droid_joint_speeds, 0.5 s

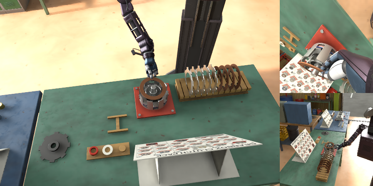R joints 62 62 -118 100 -57 -32 -40, 505 -240 111, 92 35 16, 13 11 -99, 0, tips 11 32 105, 20 40 104, 4 44 105, -9 36 47, -18 35 43. Torso joints 803. Base. Camera 1153 -117 912, -56 -17 -81, -20 98 -6

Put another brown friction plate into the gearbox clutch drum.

[0.29, -0.06, -0.26, 0.02, 0.66, 0.24, -0.44, 1.00, 0.003, 0.002, -0.001, -0.001, 0.005, 0.003, 0.002, 0.002, 0.001, 0.000, 0.000, 0.000, 0.000, 0.000, 0.000, 0.000, 0.000, 0.000, 0.000]
